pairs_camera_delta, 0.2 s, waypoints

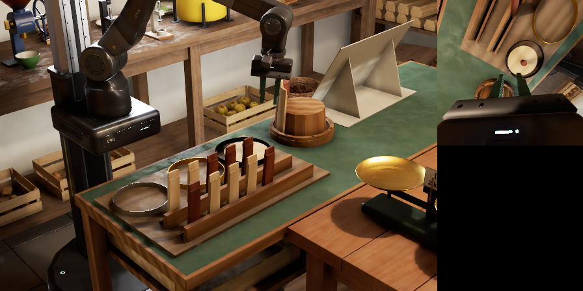R 144 -134 1883, -5 88 47, -98 -13 14, 27. Base. Camera 936, -4 -89 -45

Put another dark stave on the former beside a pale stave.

position x=-22 y=+30 z=-49 rotation rx=+0.1 ry=+14.8 rz=+7.4 | base forward=+0 left=+0 turn_left=+0.0
